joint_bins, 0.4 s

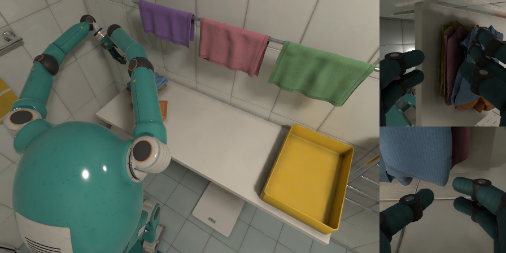R joints 137 10 -103 34 100 -87 -17, 659 49 960, 32 -27 -91, 41 90 -12, 19, tips 0 -18 144, 12 18 146, -12 19 146. L joints 109 53 -60 45 -59 89 -84, 669 159 975, -2 -65 -76, -23 -74 64, 36, tips 0 26 145, 12 -27 146, -12 -27 146. Torso joints 384. Base. Camera -203 -448 1667, 58 17 -79, 26 -97 -2

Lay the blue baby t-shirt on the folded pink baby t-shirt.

127 126 128 123 128 127 126 52 128 127 128 128 129 128 128 128 128 128 128 128 127 128 129 127 47 128 122 126 128 133 127 128 132 127 128 128 128 128
